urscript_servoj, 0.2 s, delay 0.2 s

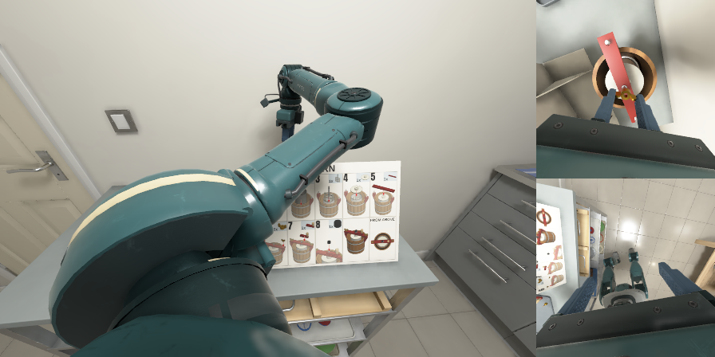R joints 111 31 -66 107 -60 115 -93, 337 -104 376, 0 0 -100, 0 -100 0, 110. L joints 105 8 86 71 -103 -97 45, 415 578 254, 0 0 -100, 82 57 0, 35. Torso joints 457. Base. Head 62 35. Camera 71 78 513, 39 73 -57, 88 -47 0
servoj([1.9330, 0.5331, -1.1602, 1.8674, -1.0516, 2.0086, -1.6215]) # right
rq_move(0) # right
servoj([1.8292, 0.1322, 1.4949, 1.2386, -1.8020, -1.6950, 0.7857]) # left
rq_move(175) # left
set_torso([0.457])
set_base([0.000, 0.000, 0.0000])
set_head([1.0835, 0.6022])

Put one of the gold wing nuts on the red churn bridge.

servoj([1.9341, 0.5326, -1.1597, 1.8667, -1.0505, 2.0092, -1.6206]) # right
servoj([1.7854, 0.0919, 1.5119, 1.0400, -1.7329, -1.7176, 1.3625]) # left
rq_move(255) # left
